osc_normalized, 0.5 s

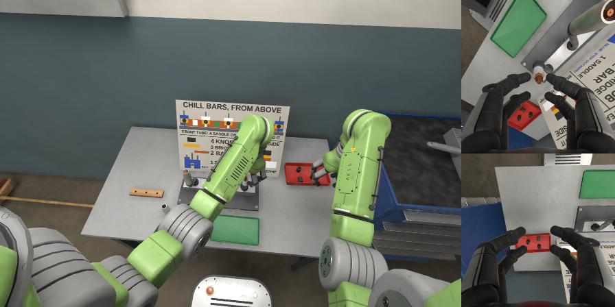R 463 -281 1041, 0 0 -100, -1 100 0, 39, tips 18 -27 146, 18 28 146, -18 28 147, -18 -27 146. L 488 -32 980, 0 0 -100, 75 66 0, 23, tips 18 20 147, 18 -20 146, -18 -20 146, -18 20 146. Base. Head 5 55. Camera 105 5 1666, 57 5 -82, 9 -100 0

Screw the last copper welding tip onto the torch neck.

[0.000, 0.000, 0.000, 0.000, 0.000, 0.000, 0.38, 0.000, 0.000, 0.000, 0.000, 0.000, 0.000, 0.000, 0.000, 0.000, 0.000, 0.000, 0.000, 0.027, 0.035, 0.002, -0.004, 0.002, 0.590, 0.62, 0.000, 0.000, 0.000, 0.000, 0.000, 0.000, 0.000, 0.000, 0.000, 0.000, 0.000, 0.000, 0.000, 0.000, 0.000, 0.000, 0.000]
